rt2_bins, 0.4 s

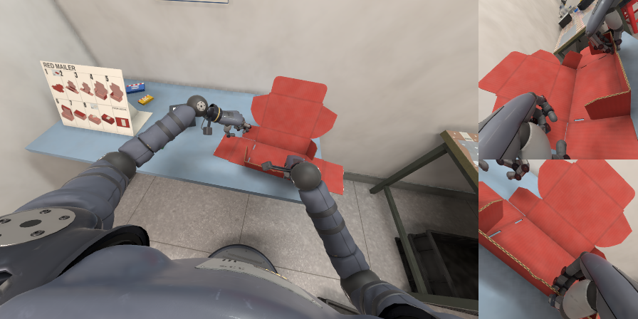R 470 -87 855, 5 1 -100, 100 -3 5, 0, tips 15 36 124, 20 49 124, 5 49 124, -11 47 118, -28 49 109. L 598 137 893, 16 -19 -97, -38 90 -24, 19, tips 17 -23 107, 17 -70 108, 6 -44 74, -10 -40 66, -22 -39 60. Base. Camera 118 18 1406, 56 14 -82, 24 -97 0

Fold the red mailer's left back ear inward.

0 128 128 128 128 128 128 255 128 128 128 128 128 128 128 128 128 128 128 128 128 128 128 156 144 123 134 127 136 206 128 128 128 128 128 128 128 128 128 128 128 128 128 128 128 128 128 128
